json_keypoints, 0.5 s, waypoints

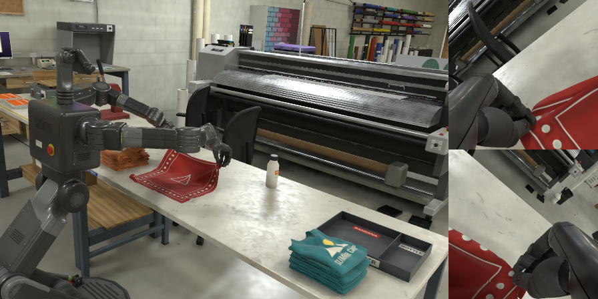R 608 -332 114, 12 -1 -99, 99 -1 12, 0, tips 14 40 125, 19 52 126, 2 49 126, -13 47 122, -28 49 110. L 617 0 114, 12 0 -99, -99 1 -12, 0, tips 13 -47 123, 23 -47 125, 2 -48 126, -12 -47 122, -27 -49 109. Base. Camera -781 -1489 778, 73 60 -31, 65 -76 6
{"right": {"points": [593.6, -331.7, 233.6, 597.9, -332.3, 113.2, 617.7, -332.5, 115.6], "thumb": [13.9, 40.2, 124.8], "index": [19.0, 51.8, 125.8], "middle": [1.8, 49.1, 126.5], "ring": [-12.6, 47.0, 121.7], "little": [-27.7, 48.9, 109.6]}, "left": {"points": [602.5, 0.3, 233.4, 607.1, 0.3, 113.1, 627.0, 0.1, 115.5], "thumb": [13.4, -46.5, 122.7], "index": [22.6, -47.3, 124.7], "middle": [2.1, -48.0, 125.6], "ring": [-12.5, -47.2, 122.0], "little": [-27.1, -49.3, 108.9]}, "base": [0.0, 0.0, 0.000]}

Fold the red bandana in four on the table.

{"right": {"points": [549.2, -330.0, 257.2, 561.4, -330.5, 137.4, 581.1, -330.7, 141.1], "thumb": [18.9, 70.6, 110.7], "index": [19.9, 35.4, 118.6], "middle": [4.6, 39.5, 121.4], "ring": [-12.6, 47.7, 121.7], "little": [-27.5, 49.3, 109.6]}, "left": {"points": [552.4, 1.0, 259.0, 564.8, 1.2, 139.2, 585.0, 1.0, 143.1], "thumb": [18.1, -69.6, 110.7], "index": [18.7, -32.2, 117.9], "middle": [4.8, -39.5, 121.1], "little": [-27.1, -49.4, 108.9]}, "base": [0.1, 0.0, 0.000]}
